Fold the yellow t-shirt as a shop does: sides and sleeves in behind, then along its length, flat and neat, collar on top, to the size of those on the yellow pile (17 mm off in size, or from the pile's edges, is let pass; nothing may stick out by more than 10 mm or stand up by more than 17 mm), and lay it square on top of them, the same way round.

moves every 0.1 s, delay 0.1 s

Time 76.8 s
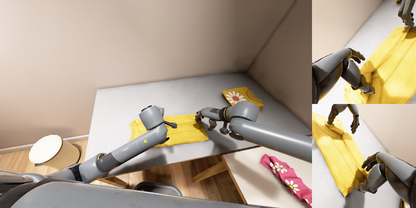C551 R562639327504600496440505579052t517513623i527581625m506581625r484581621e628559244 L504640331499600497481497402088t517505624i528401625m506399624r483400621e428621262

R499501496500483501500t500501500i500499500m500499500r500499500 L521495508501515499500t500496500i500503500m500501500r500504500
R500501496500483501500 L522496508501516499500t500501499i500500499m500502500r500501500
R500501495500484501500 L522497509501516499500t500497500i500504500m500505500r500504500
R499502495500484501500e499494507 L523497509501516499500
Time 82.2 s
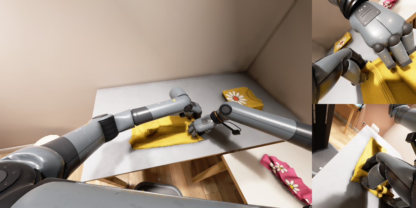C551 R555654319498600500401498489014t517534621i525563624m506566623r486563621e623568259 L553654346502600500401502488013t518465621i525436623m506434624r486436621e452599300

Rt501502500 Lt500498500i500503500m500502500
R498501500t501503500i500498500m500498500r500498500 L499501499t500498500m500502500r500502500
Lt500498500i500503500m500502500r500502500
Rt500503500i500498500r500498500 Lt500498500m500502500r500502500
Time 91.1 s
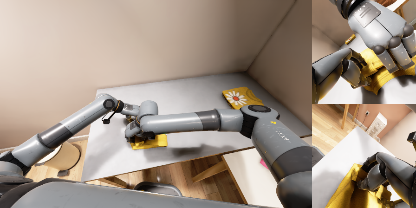C551 R476648310517598502402517489038t517520623i526574625m506575625r485575621e577582298 L474649336517599502402517489041t517482623i526425624m506424624r485425621e391597264

L501499500500500501500
hold
L500500500
hold
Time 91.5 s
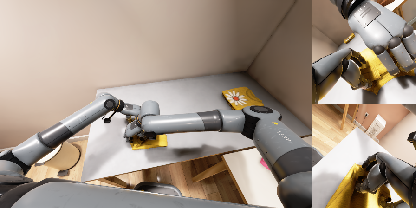C551 R476648310515599502402516489057t517510623i527583625m506583625r484583621e578582297 L474649336515599501402515489056t517490623i527417624m506417624r484417621e391596265

hold
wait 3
R497500499499500503500 L496499500500500502500
R494500498499500505500 L493499500500500505500
R493500498500500506500 L491499499499500506500
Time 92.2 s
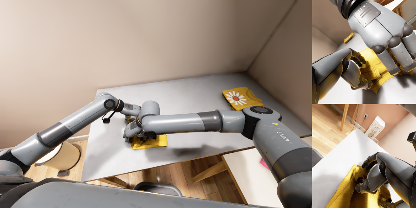C551 R475648310513599501401513489057t517510623i527583625m506584625r484584621e579582297 L472648336513599501401513489056t517490623i527417624m506417624r484417621e391596265

R492500498500500506500 L491499499499500506500
R492500498499500506500 L491499499499500506500
R491499498499500506500 L491498499499500506500
R492498497499500505500 L491496499500500506500
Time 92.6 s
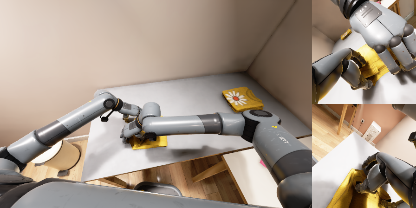C551 R471648309504600501401504489057t517510623i527583625m506584625r484584621e579585295 L468648336504600500401503489056t517490623i527417624m506416624r484417621e389593266

R492496497499500505500 L491494498500500506500
R491493496500500506500 L491493498499500505500
R491492496500500505500 L491493499499500505500
R491493496499500504500 L490493499500500504500
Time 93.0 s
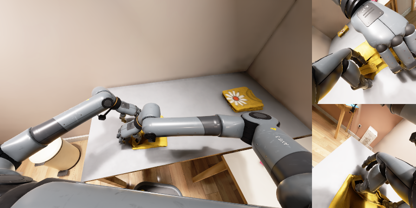C551 R467645308496600500401496488057t517510623i527583625m506584625r484584621e579587294 L464646335496600499401496489056t517490623i527417624m506416624r484417621e387590267

R489494496499500504500 L490494498500500503500
R489496496500500503500 L489496498499500503500
R489498496500500502500 L489498498
R488500496 L488500499500500501500
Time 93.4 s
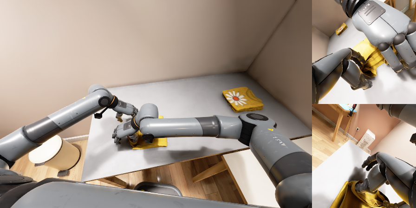C551 R462643306491600499401491489057t517510623i527583625m506584625r484584621e578588294 L459643335491600499401491489056t517490623i527417624m506416624r484417621e385587266

R488502496 L488502498
R489504495 L488504498
R490506496 L489505499
R492506497 L492507499
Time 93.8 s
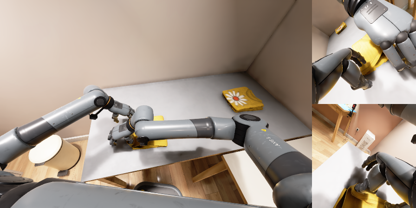C551 R457644304491600499401491488057t517510623i527583625m506584625r484584621e574590294 L454644334490600499401490489056t517490623i527417624m506416624r484417621e383585264

R495506498 L495508499
R496507499 L496508499
R497508499 L498508499
L499505499
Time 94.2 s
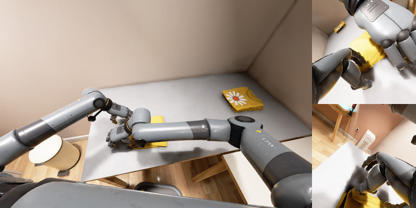C551 R455647303491600499401491489057t517510623i527583625m506584625r484584621e571591294 L452648333490600499401490489056t517490623i527417624m506416624r484417621e383585262

hold
hold
hold
R497498500 L502503501
R494496499 L503505501
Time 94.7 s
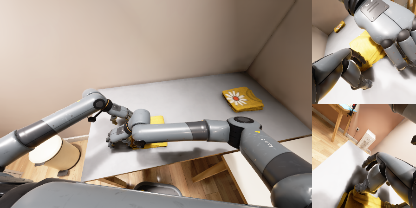C551 R454648303491600499401491489057t517510623i527583625m506584625r484584621e570592294 L452649333490600499401490489056t517490623i527417624m506416624r484417621e383586262

R495494499 L503506501
R497493499 L502505500
R498492499 L502504500
R499491500
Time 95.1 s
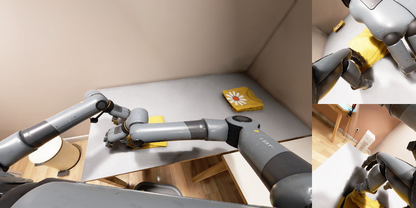C551 R453646303491600499401491489057t517510623i527583625m506584625r484584621e569592294 L453651334490599499401490489056t517490623i527417624m506416624r484417621e384587263

R502489501 L501501500
R505488501
R507489501 L501499500
R509492501 L501496500m500501500
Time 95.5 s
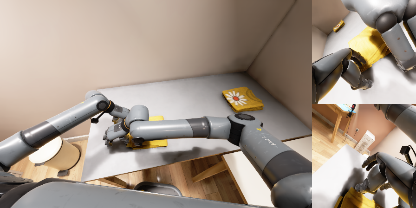C551 R454641303491600499401491489057t517510623i527583625m506584625r484584621e570590295 L453652334490600499401490489056t517490623i527417624m506416624r484417621e384588263

R511496502 L502493500
R511499502 L503491500t500499500i500501500r500501500
R513500503 L504488499
R515501503 L505485499t500498500i500502500m500502500r500502500
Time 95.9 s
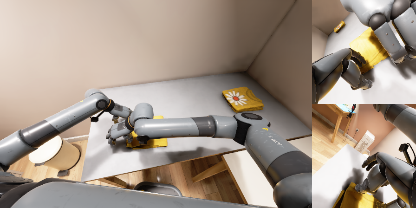C551 R458639304491600499401490489057t517510623i527583625m506584625r484584621e574588295 L454649334490600499401490489056t517490623i527417624m506417624r484417621e384587263

R517503503 L506482500t500495500i500502500m500501500r500502500
R516504503 L505482500t500499500i500501500m500501500r500501500
R510503502 L503489499
R504501501 Lt500501500
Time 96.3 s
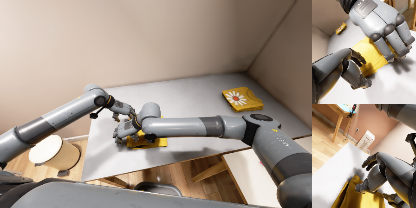C551 R465641306490600499401490489057t517510623i527583625m506584625r484584621e580588293 L456641334490599499401490489051t517487623i527419624m506418624r484419621e383585264

L500500500
hold
R501499500500501500500 L502499500t500499500i500501500m500502500r500501500
R508497501500503500500 L508498500t500496500i500502500m500501500
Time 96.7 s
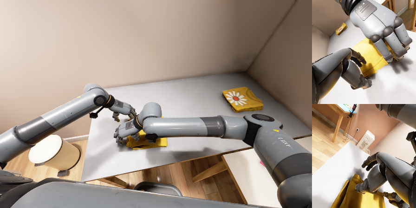C551 R465641306491600499401491489057t517510623i527583625m506584625r484584621e581587293 L456641333490600499401490489052t517487623i527419624m506418624r484419621e383585264

R517494502500504501500 L515497501t500498500m500502500r500502500
R522493502500505501500 L519496501t500497500m500501500
R524494502500506501500 L520496500t500494500i500504500m500502500r500502500
R525494503500507501500 L519497499t500499500i500501500m500500501
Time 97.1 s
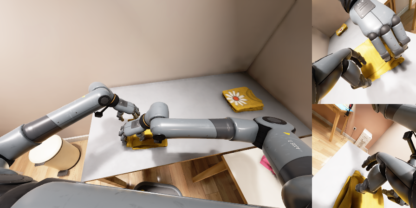C551 R472638306489599500401489495057t517510623i527583625m506584625r484584621e587587290 L463640334490600499401490489047t517485623i526421624m506420624r484420621e385587267

R527495503500507501500 L519497499t500496500i500503500m500501500r500502500
R529495503500507501500 L520498499t500502500i500501500m500502500
R532496503500508501500t500501500m500499500 L520498499t500500501m500503500r500502500
R536496503500509501500 L521499499t500498500i500501500m500501500r500502500
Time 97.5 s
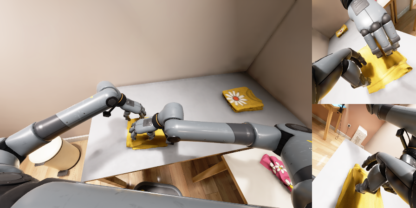C551 R485636308487599501401487506057t517510623i527583625m506584625r484584621e599585283 L471639334490600499401490489043t517482623i526424625m506422625r485422621e389589271

R539496503500510502500i500499500r500499500 L521500498500500501500t500499500i500502500m500502500r500502500
R542496504500511502500 L522501497t500497499r500502500
R543496504501511502500t500501500r500498500e530478467 L524500497t500494499i500504500m500503500r500503500
R543496504501511502500i500499500m500499499r500499500e527475467 L525500497500501501500t500499500i500500501m500501500r500502500
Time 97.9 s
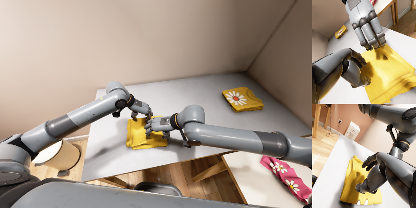C551 R502634310485599504404484522055t517511623i527582625m506583625r484583621e612580270 L480639333489599498401489489039t517480623i526425625m506424625r485425621e394593276

R543497504501511502500r500499500e523476466 L525500497t500497500i500502500m500501500r500502500
R542498504500511502500t500505500i500497500m500498500 L525501496t500501501m500502500
R539498504500511502500t500501500i500499500m500499500 L525501495500500501500t500498500i500503499r500502500
R535499503501510502500 L524501495t500501500i500501500m500502500
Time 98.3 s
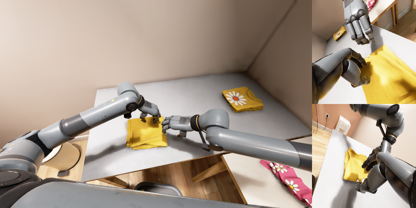C551 R520633312482598507409481537051t517513623i527581625m506581624r484582621e623570256 L491639332488599498401488490034t517478624i526428625m506426625r485427621e400596281

R533500503501510502500 L522501496500501501500t500497500i500502500r500502500
R530500503501510502500 L521501496500501501500t500494499i500503500m500502500
R526500503501510501500 L519501496t500499500i500501500m500501500
R524500502501509501500 L517502496t500502500m500501500
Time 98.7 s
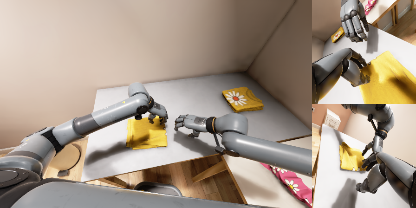C551 R534633314480597512417477550052t517513623i527581625m506581624r484582621e627561244 L501640330486599498401486491028t517474623i526430624m506428625r485429621e407599286

R524500502501509502500 L514501496500500500500
R523500502501509502500 L512502496i500499500
R521501502501509501500 L510503497
R520501502502508501500 L509504498
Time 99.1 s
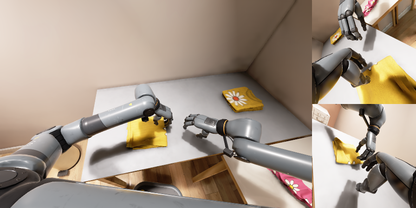C551 R544632315480597516425475561052t517513623i527581625m506581624r484582621e628556236 L507641328486599498401486491031t517477623i526429625m506429625r485429621e412600288

R518501502502508502500 L507506498
R516500502502508502500 L506506498
R514500502501508501500 L505506497
R508500501501505500500 L503504498
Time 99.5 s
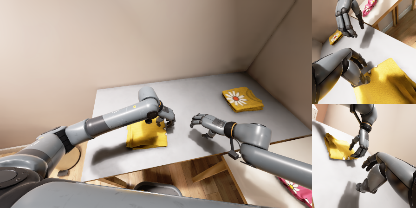C551 R551632316480596520433471569052t517513623i527581625m506581624r484582621e628556228 L510643327486599498401486491032t517477623i526429624m506429625r485429621e414602288

R502500500
hold
hold
R500500500 L500508500
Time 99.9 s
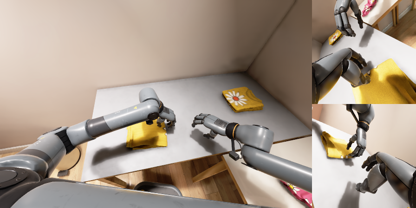C551 R553633316480596522435471570052t517513623i527581625m506581624r484582621e628558225 L511644327486599498401486491032t517477623i526429624m506429625r485429621e415602288

L501515499
L501518499
L500516500
L500513500
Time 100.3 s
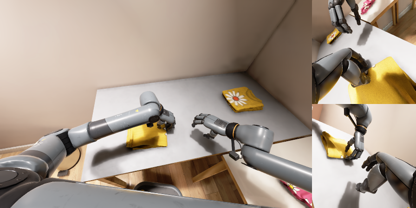C551 R553633316480596522435471570052t517513623i527581625m506581624r484582621e628558225 L511650327486599498401486491032t517477623i526429624m506429625r485429621e415603287

L500511500
L500508500
L500505500
hold
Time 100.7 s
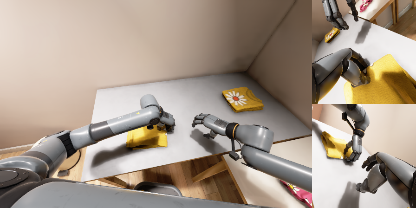C551 R553633316480596522435471570052t517513623i527581625m506581624r484582621e628558225 L511654327486599498401486491032t517477623i526429624m506429625r485429621e416605286

hold
hold
L499502500500500499500
Lt500498500i500502500m500503500r500502500
Lt500497500i500501500m500501500r500505500
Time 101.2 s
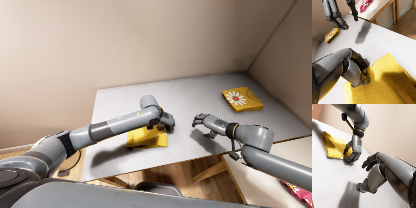C551 R553633316480596522435471570052t517513623i527581625m506581624r484582621e628558225 L511654327487599498401487491032t517477623i526429624m506429625r485429621e415605285

L498502500500500501500t501493499i500503500m500502500
L497502500t501488498i500505499m500502499r500504500
L497502500500500502500t501491498r500503500
L497502500500500503500t501490498i500506499m500503499
